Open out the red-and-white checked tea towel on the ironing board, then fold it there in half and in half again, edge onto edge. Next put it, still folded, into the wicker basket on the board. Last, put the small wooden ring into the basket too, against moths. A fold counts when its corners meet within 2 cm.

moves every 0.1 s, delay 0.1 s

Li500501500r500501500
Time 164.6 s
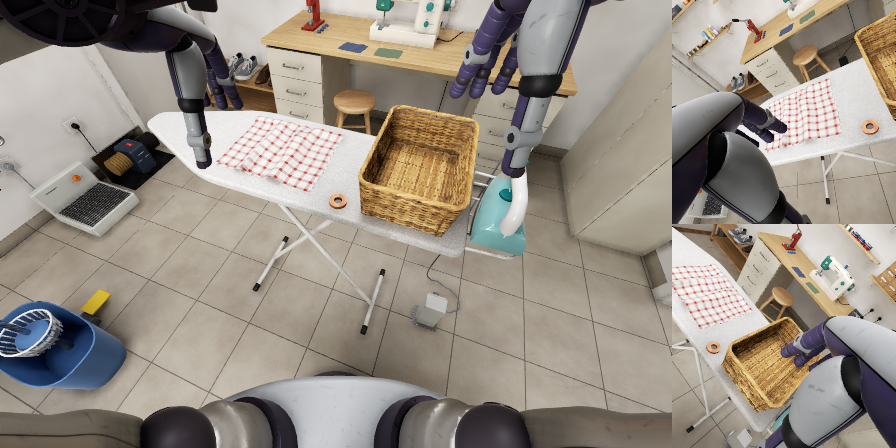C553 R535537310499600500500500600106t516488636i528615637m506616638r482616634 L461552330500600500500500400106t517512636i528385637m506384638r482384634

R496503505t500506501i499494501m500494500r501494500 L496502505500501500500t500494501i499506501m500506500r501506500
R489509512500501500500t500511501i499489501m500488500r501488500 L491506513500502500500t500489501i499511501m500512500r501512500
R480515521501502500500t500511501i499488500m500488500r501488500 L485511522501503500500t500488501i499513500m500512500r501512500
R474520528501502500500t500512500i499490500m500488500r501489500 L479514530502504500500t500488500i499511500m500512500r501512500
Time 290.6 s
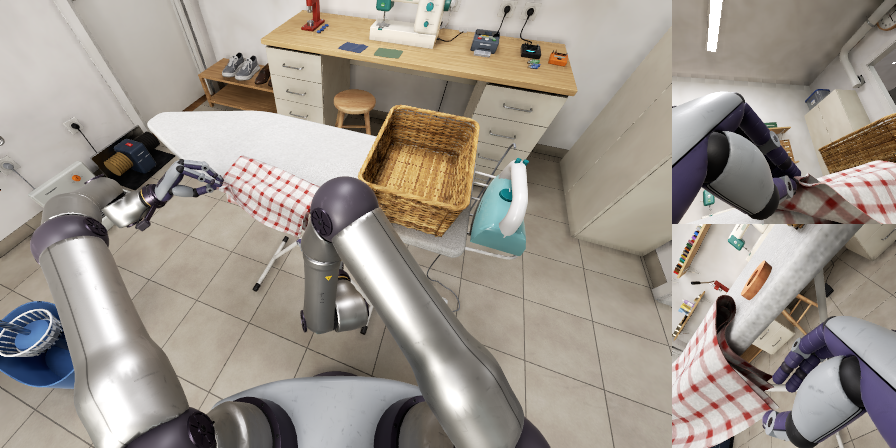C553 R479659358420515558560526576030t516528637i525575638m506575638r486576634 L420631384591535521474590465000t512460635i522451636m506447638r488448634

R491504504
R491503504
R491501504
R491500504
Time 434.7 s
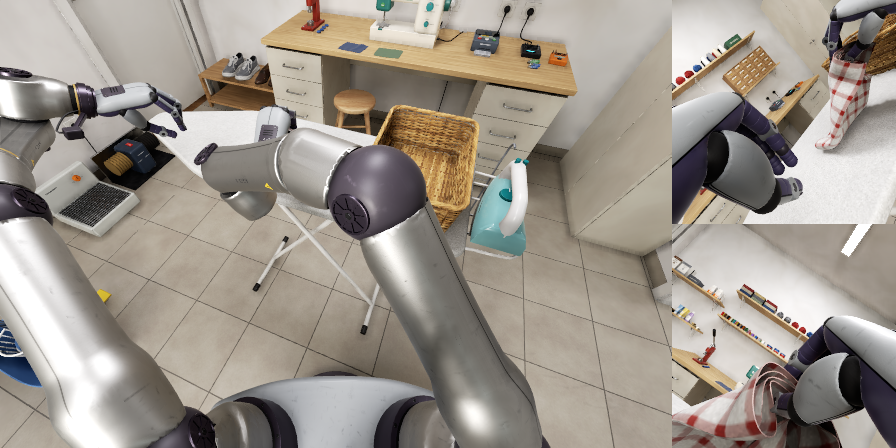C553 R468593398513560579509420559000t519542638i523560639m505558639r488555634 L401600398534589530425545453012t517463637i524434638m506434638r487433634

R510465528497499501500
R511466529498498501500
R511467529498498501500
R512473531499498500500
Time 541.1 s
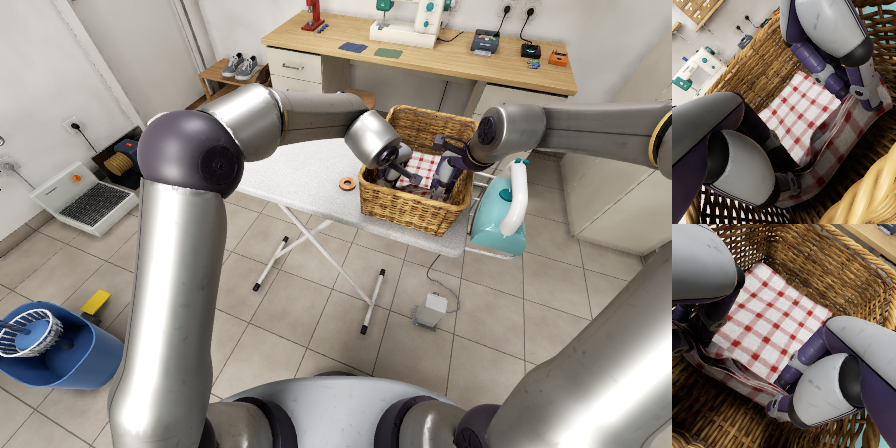C553 R560624367479596484524522595001t517540638i523558639m505556639r488554634 L534625377498599512444509418000t516461638i523445638m506444639r488446634

Rt500491498i501515500m500515499r498518500 Lt500508499i502484500m500484499r498482500
Rt500487499i502517500m500514499r499512499 Lt500512500i502483500m500486499r499488499
Rt499485500i501511499m500512499r499508499 Lt500514501i501485500m500488500r499492499
Rt500494500i500503499m500505499 Lt500506500i501494500m500496500
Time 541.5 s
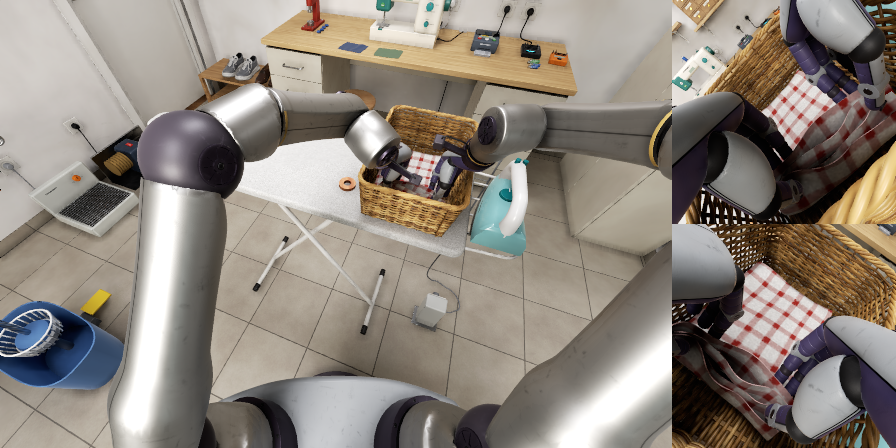C553 R560624367479596484524522595027t517530636i525575638m505573638r486572634 L534625377498599512444509418027t517470637i524426638m506427638r486428634

Rm500501500 Lt500501500i500499500
Ri500499500 Li500502500
Ri500499500
hold
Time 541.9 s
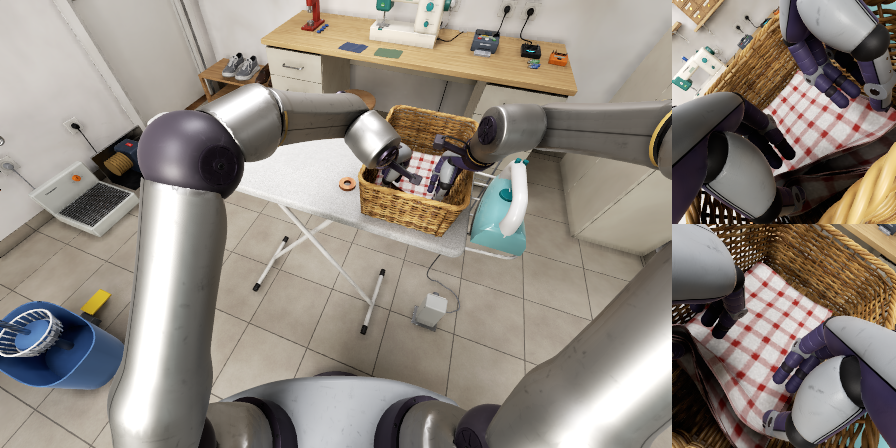C553 R560624367479596484524522595029t517529636i525574638m505574638r486574634 L534625377498599512444509418029t517471637i524426638m506426638r486426634

hold
R500499500 L500499500
R500494499 L499494500
R500488499501500499500 L499488499501500499500
R500486499502500498500 L500484499502500498500
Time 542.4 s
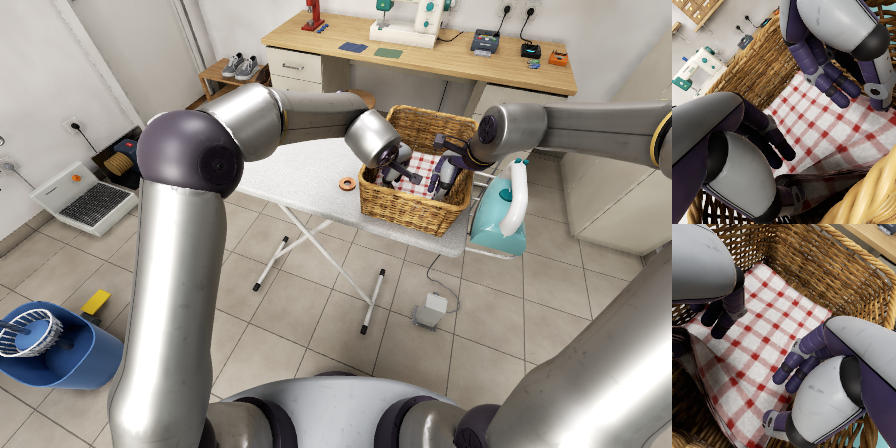C553 R560622367479596484524521595029t517529636i524574638m505574638r486574634 L534623377498599512444509418029t517471637i524427638m505426638r486426634

R499486499502499498500 L500484499503500498500
R499485499502499499500 L499484500503500499500
R500482500503500499500 L499483500503500499500
R500476501504500499500 L498475500504500497500
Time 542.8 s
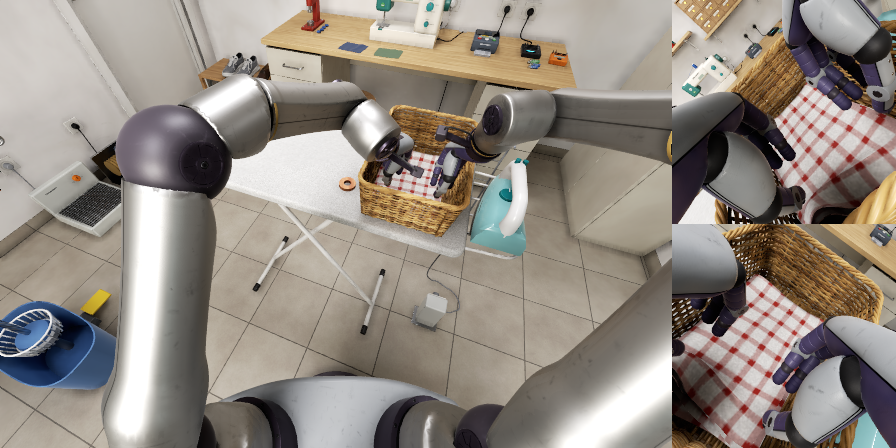C553 R560616367481597487524518596029t517529636i524574638m506574638r486574634 L534616377500599516444514418029t517471637i524427638m506426638r486426634

R499468501506500498500 L497466500505500496500
R500464502506501498500 L495461501506499496500
R500464503506501498500 L490460502506498496500
R499474504505501498500 L476466504504495496500
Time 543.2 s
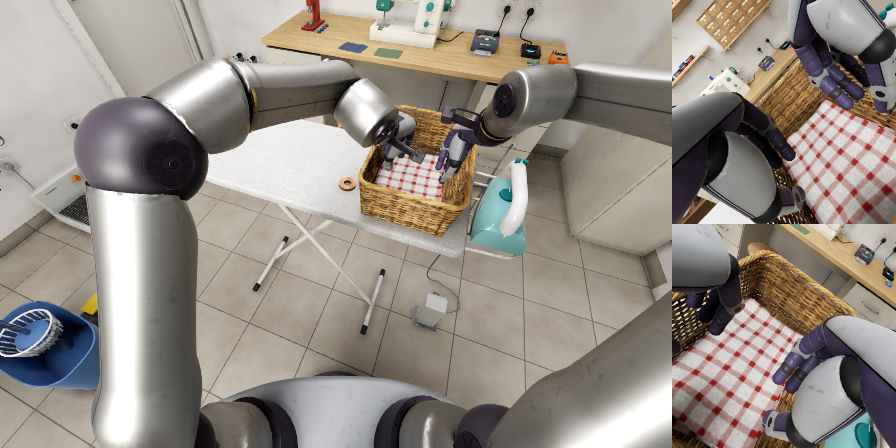C553 R560602368484599495525509596029t517529636i524574638m505574638r486574634 L532601377506597524446524419029t517471637i524427638m505426638r486426634

R498485504503500499500 L461475507501492497500
R498493505 L452481508500490497500
R498495505501500500500 L450483508500489497500
R498496505 L449485509500489498500
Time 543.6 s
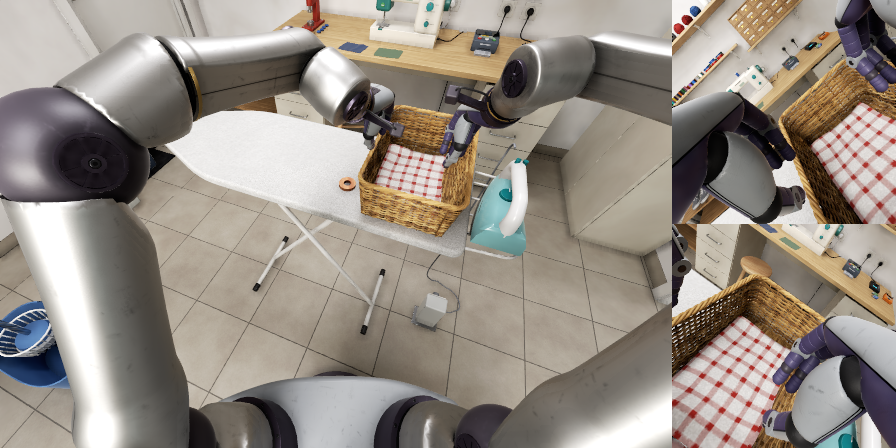C553 R559595370485599499525505597029t517529636i524574638m505574638r486574634 L515590380508596527458528414029t517471637i524427638m506426638r486426634

R498497504501500499500 L448488509499488497500
L447494508498487497500
L447499508498487497500
L447500508498486496500
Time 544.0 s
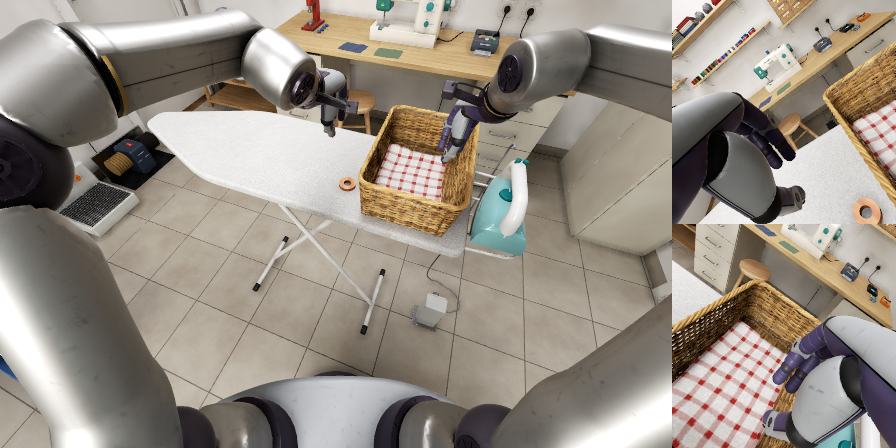C553 R559594371486599500525503597029t517529636i524574638m505574638r486574634 L493586384507596527476528407029t517471637i524427638m505426638r486426634

L447501508498486496500
L448501508499486496500
L447501508499485496500
L447501508499485497500
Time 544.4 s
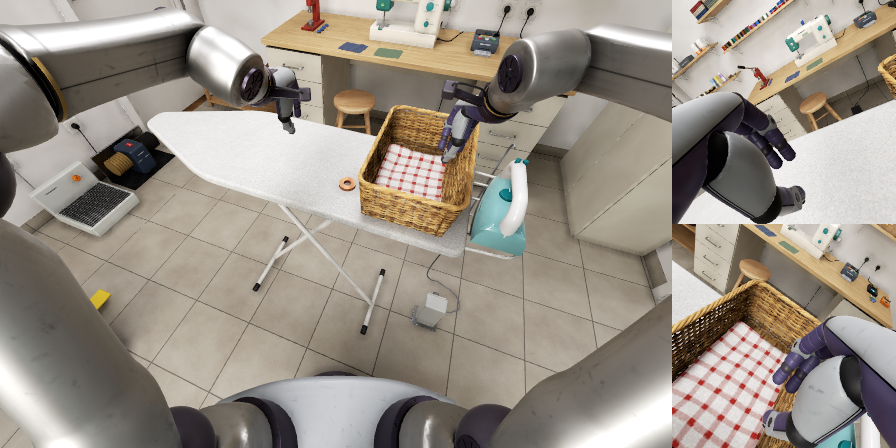C553 R559594371486599500525503597029t517529636i524574638m505574638r486574634 L470587388508596527498527404029t517471637i524427638m506426638r486426634

L447501508499485497500
L449501508500486497500
L450501507501486497500
L460500505501488498500
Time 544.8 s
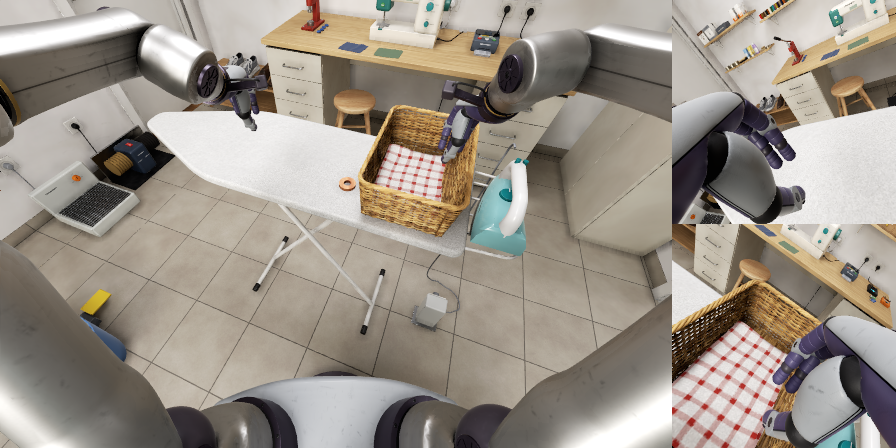C553 R559594371486599500525503597029t517529636i524574638m505574638r486574634 L447587391508596527520525405029t517471637i524427638m506426638r486426634

L471500504500492498500
L486500503500496499500
hold
L501500500
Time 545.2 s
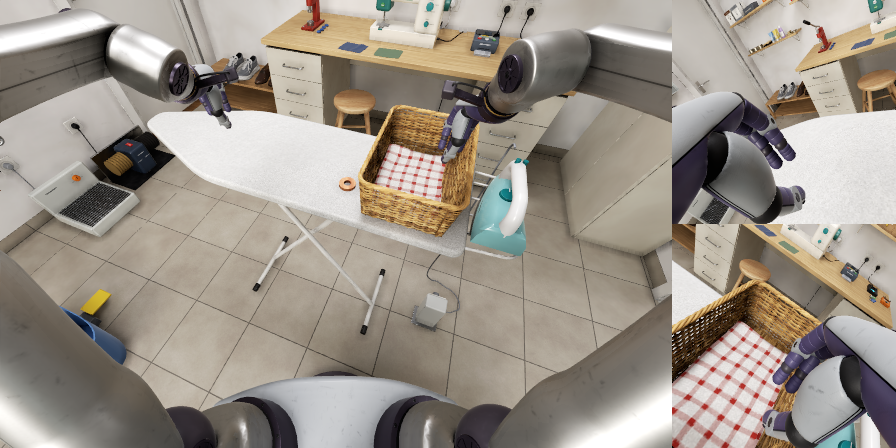C553 R559594371486599500525503597029t517529636i524574638m505574638r486574634 L436587393507596529530525408029t517471637i524427638m505426638r486426634

hold
R498500501t500496500i500504500m500504500r500504500
R488499505500499499500t500491500i501509500m500510500r499510500
R476499509499497498500t500486500i501514500m500514500r499513500
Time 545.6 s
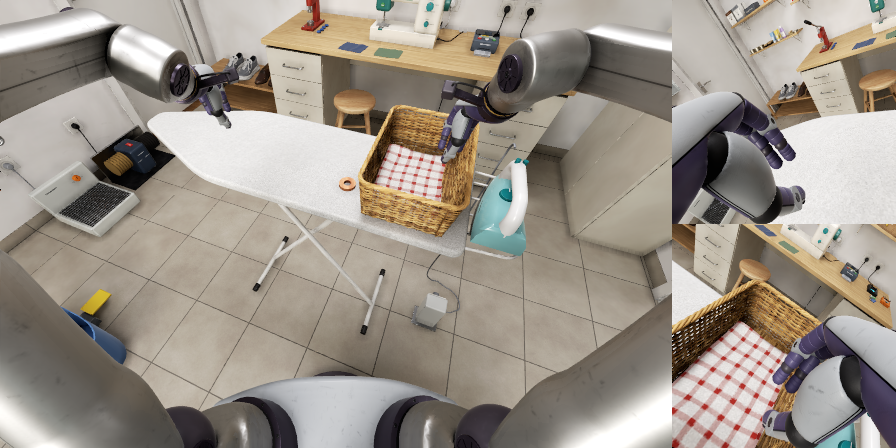C553 R558594372486599500525503597033t517526636i525576638m506576638r486577634 L436587393507596529530525408029t517471637i524427638m506426638r486426634

R462499513499496497500t500485500i501515500m500515500r499515500
R453498517499495496500r499511500
R447498519500495495500
R446499519500496494500i500502500m500502500r500502500
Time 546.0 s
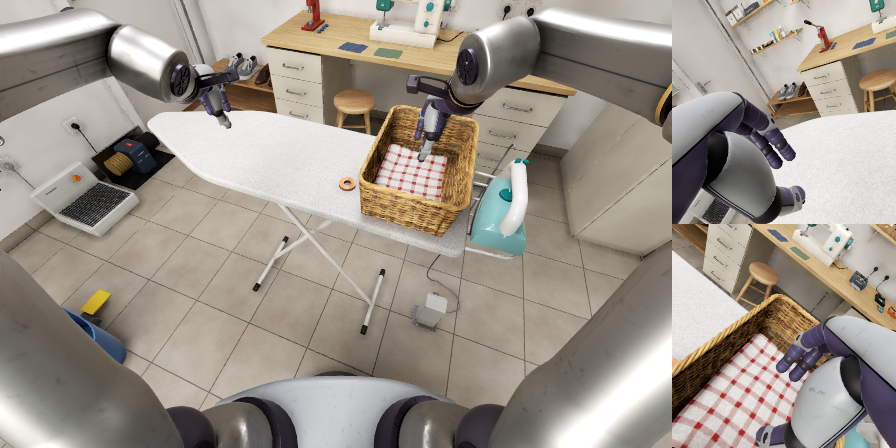C553 R541594378491600498519503598065t517511636i526592638m506593638r484593634 L437587393507596529530525408029t517471637i524427638m506426638r486426634

R446501518500497494500
R446504518499498493500
R448509517499500492500
R453516516500500493500
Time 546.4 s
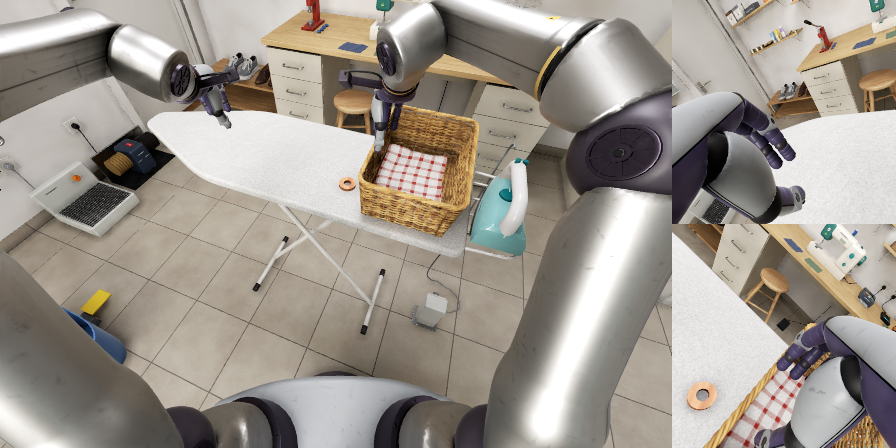C553 R518595386501600497516503599067t517510636i526593638m506594638r484594634 L437587393507596529530525408029t517471637i524427638m505426638r486426634

R467528512500500494500
R483539507499500495500
R493544504499500496500
R497543503499500497500
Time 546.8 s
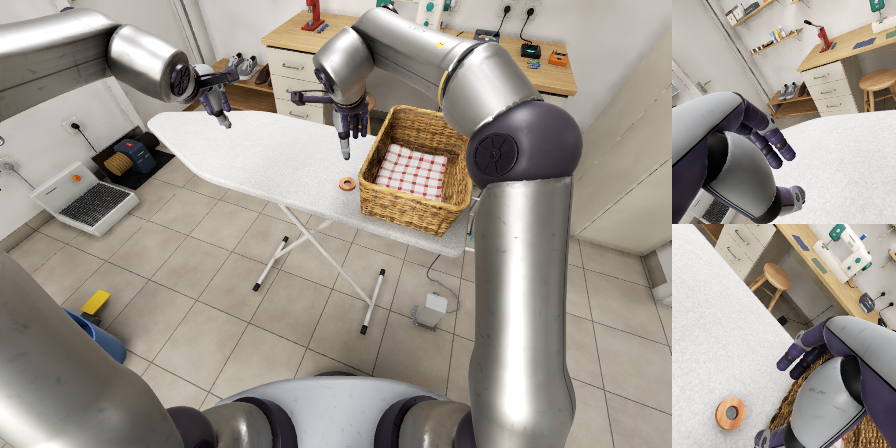C553 R506608390510599495517503599067t517510636i526593638m506594638r484594634 L437587393507596529530525408029t517471637i524427638m505426638r486426634

R499537502
R500530501500500499500
R500516500500500499500
hold
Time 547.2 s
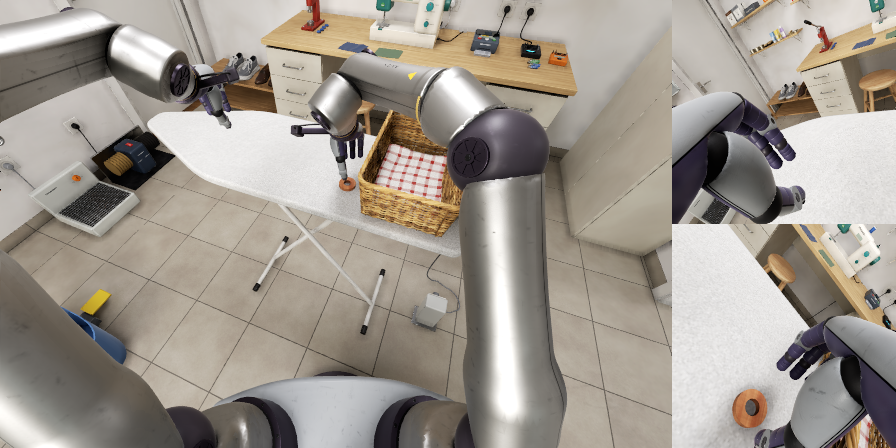C553 R506623391513599494517503599067t517510636i526593638m505594638r484594634 L437587393507596529530525408029t517471637i524427638m505426638r486426634

R500500500
hold
R500501500
R501507501501502500500
R503515501502505501500
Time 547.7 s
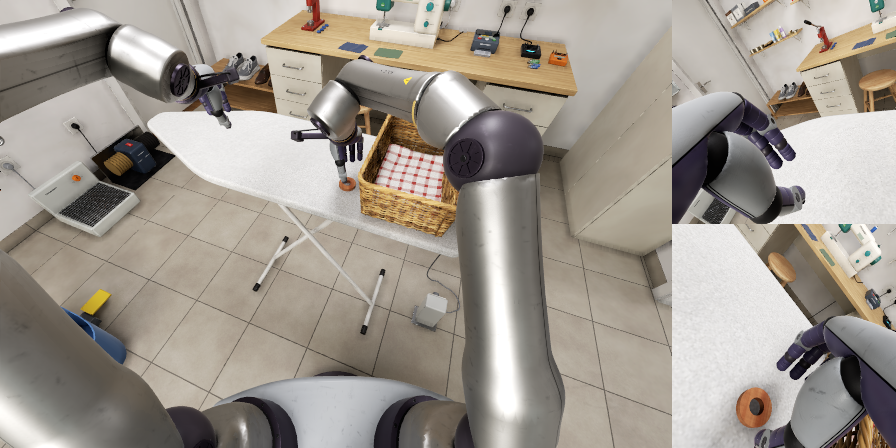C553 R506624391513599495517503598067t517510636i526593638m505594638r484594634 L437587393507596529530525408029t517471637i524427638m505426638r486426634

R503519501502506501500
R502519501502505501500
R501518500502503500500
R501514500
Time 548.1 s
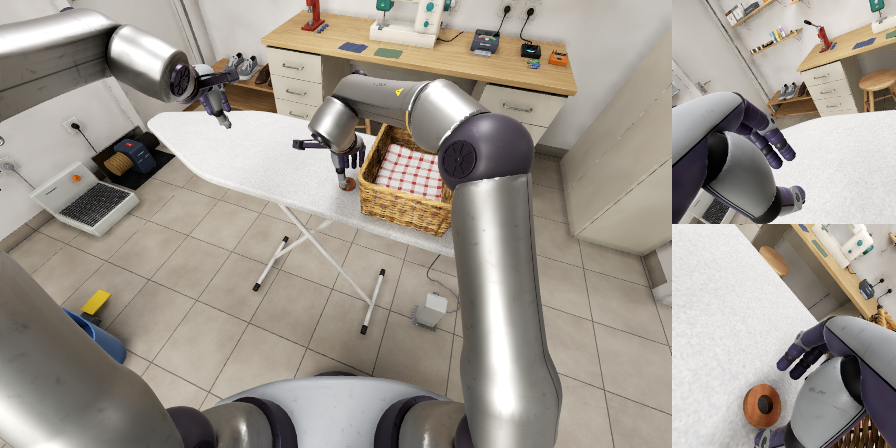C553 R507632391512599497525500597067t517510636i526593638m506594638r484594634 L437587393507596529530525408029t517471637i524427638m505426638r486426634

R500512500
R501510500
R500507500
hold
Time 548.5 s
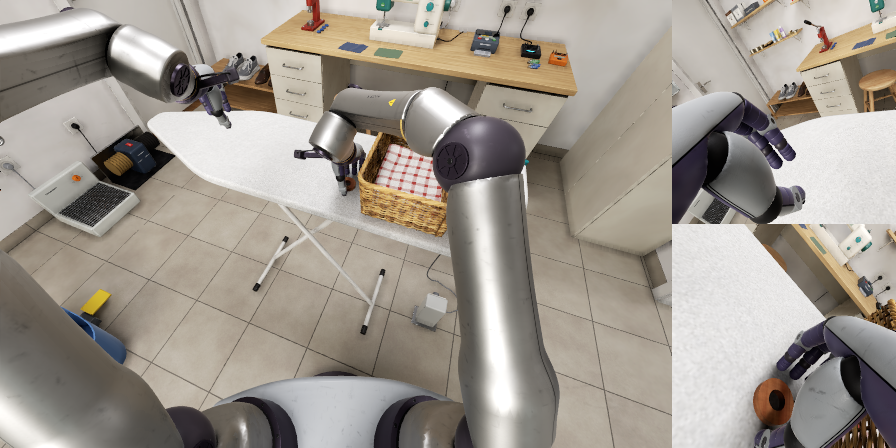C553 R507636391512599497525499597067t517510636i526593638m505594638r484594634 L437587393507596529530525408029t517471637i524427638m506426638r486426634

R500502500499500500500
hold
hold
R500501500t500504500i500497500m500497500r500497500
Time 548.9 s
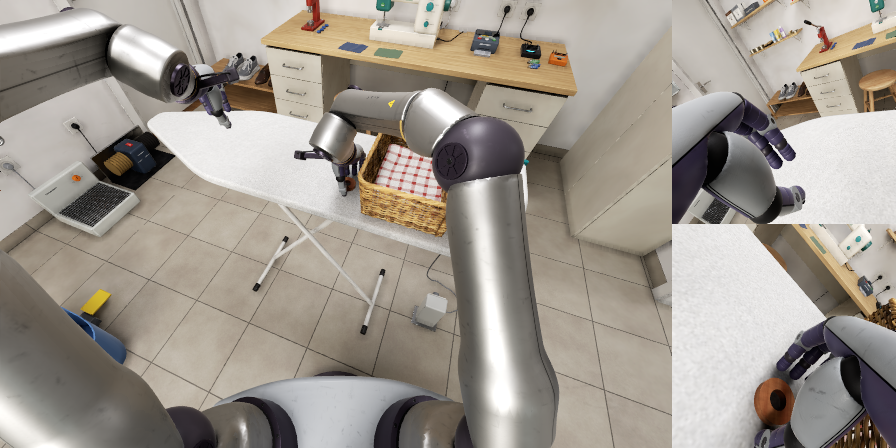C553 R507636391512599497525500597067t517510636i526593638m505594638r484594634 L437587393507596529530525408029t517471637i524427638m505426638r486426634

Rt500507500i499494500m500495500r500495500
Rm500495500
Rt500505500m500495500r500495500
Rt500504500i500495500m500495500r500495500
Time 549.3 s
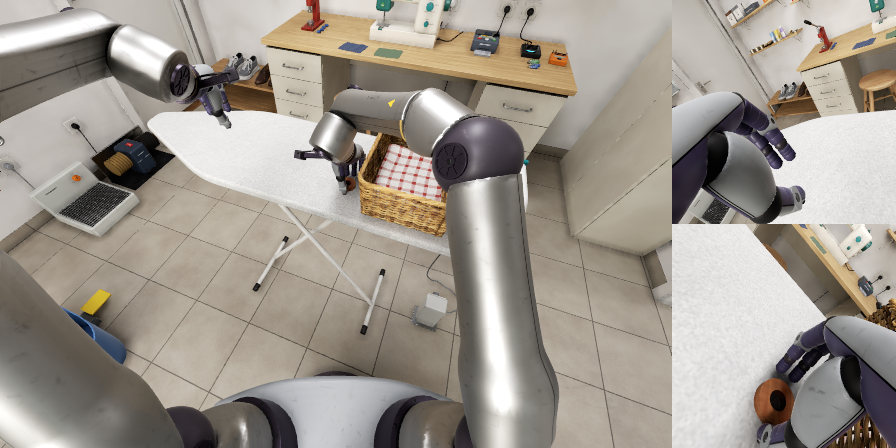C553 R507636392512599497525500597056t517516636i526589638m505588638r485589634 L437587393507596529530525408029t517471637i524427638m506426638r486426634

Rt500504500m500495500r500495500
Ri500495500m500495500r500495500
R500501499t500503500i500495500m500495500r500495500
Rt500503500m500495500r500495500
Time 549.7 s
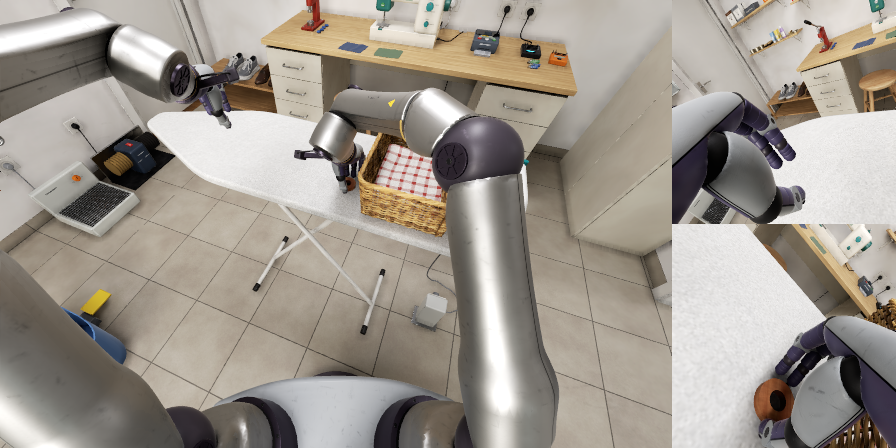C553 R507636391512599497525500597047t517520636i526586638m505581638r485582634 L437587393507596529530525408029t517471637i524427638m506426638r486426634

Rt500503500i500495500m500495500r500495500
Rt500503500i500495500m500495500r500495500
Rt500503500m500495500r500495500
Rt500499500i500495500m500500499r500495500
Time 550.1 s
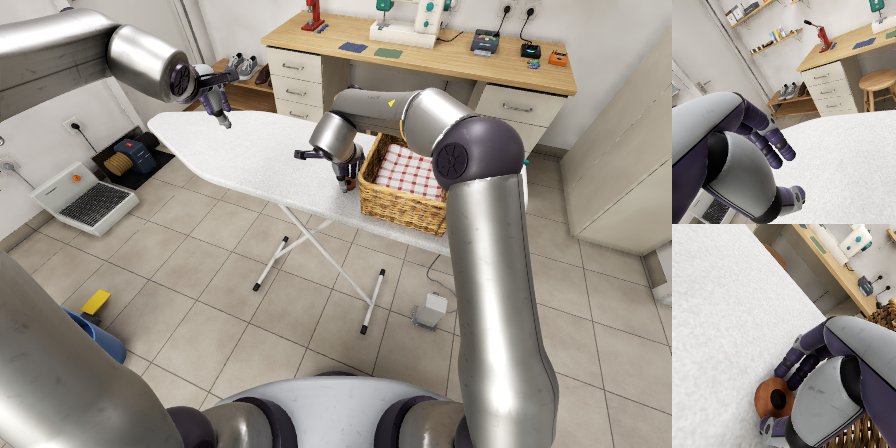C553 R507636391512599497525500597040t517522637i525582638m506577638r486576634 L437587393507596529530525408029t517471637i524427638m506426638r486426634

Ri500495500m500501500r500495500
Ri500495500r500495500
Ri499494500r500495500
R500500500i499494500r500495500
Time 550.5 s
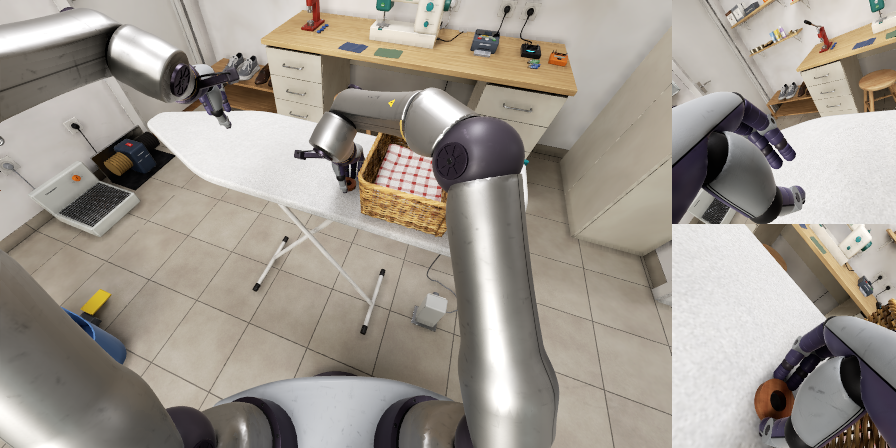C553 R507636391512599497525500597041t517521637i525579638m506578638r487569634 L437587393507596529530525408029t517471637i524427638m506426638r486426634

R500492500t500503500i500498499m500498499r500503500
R499482500t500509499i500498499m500497499
R499475500t500510499i500497499m500496499r500504500
R499473500t500508499i500496499r500500499
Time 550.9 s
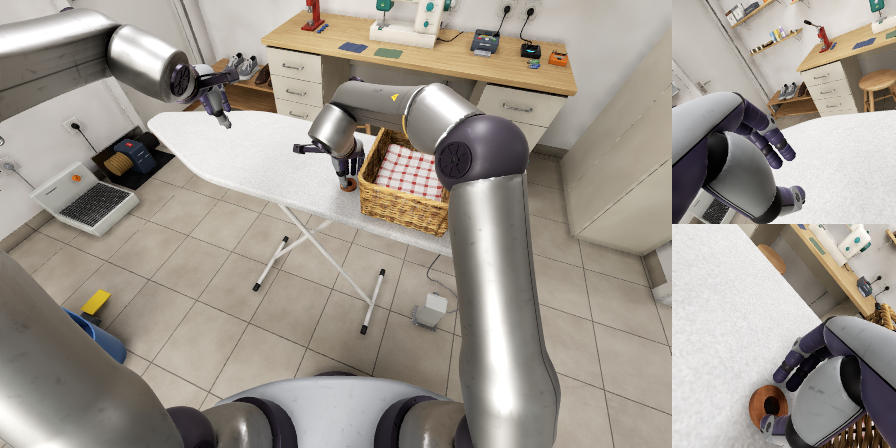C553 R507630391512599497525500597031t517528636i525575638m506575637r486572634 L437587393507596529530525408029t517471637i524427638m505426638r486426634

R500468500t500499501i500500501m500499501r500497500
R500463501501499500500t500501501i500498501m500497501r500495500
R500456502t500502501i500497501m500496501
R502450501501499501500t500504500i499494500m500495500r500495500
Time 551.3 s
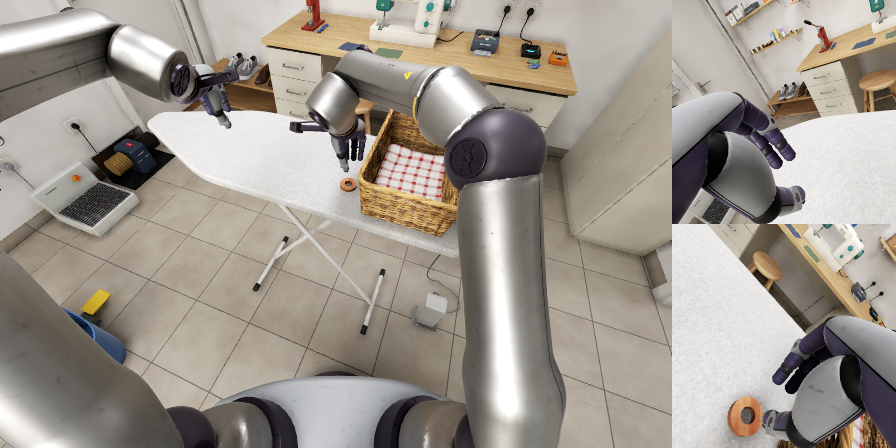C553 R507614392512599498524499597025t517530637i524572638m506571638r487567634 L437587393507596529530525408029t517471637i524427638m505426638r486426634

R508449501501498502500t500505500i499494500m500494500r500495500
R517455500500497502500t499505500i499494500m500494500r500495500
R533472499i499494500m500494500r500495500
R547488497499499501500t500504500i499494500m500494500r500495500
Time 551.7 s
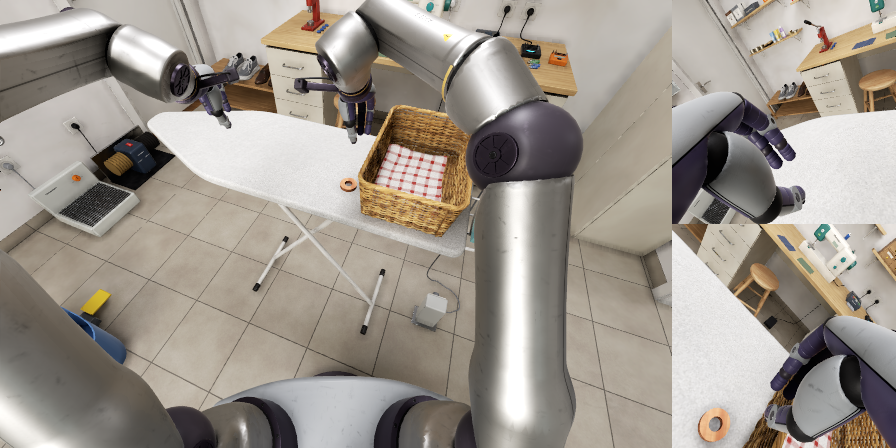C553 R514596392510600499521499598012t516536637i524564638m506564638r487561634 L437587393507596529530525408029t517471637i524427638m505426638r486426634

R553497497498499501500t500505500i499494500m500494500r500495500 L500500500
R554499496t500505500i499494500m500494500
R553500496t500505500
R553500496t500505500
